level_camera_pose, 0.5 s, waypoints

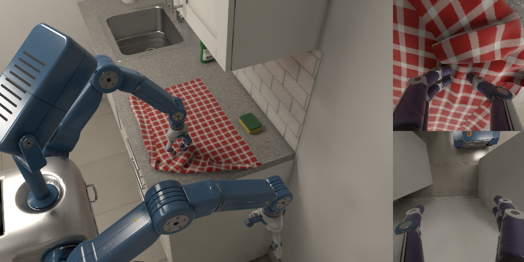R 202 1080 580, 0 100 0, -38 0 93, 126, tips 0 -75 146, 12 74 147, -12 74 147. L -92 1166 1021, -1 100 5, -80 3 -60, 26, tips 0 23 145, 12 -20 147, -12 -20 147. Camera 2095, -1 72 69, 100 2 0
R550770395500600500462500593126t500500500i500500500m500500500 L477792505499600505420503440026t500500500i500500500m500500500

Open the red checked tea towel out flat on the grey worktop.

R551770395500600500462500593126 L477792505499600505420503440004t500488496i500511497m500510497
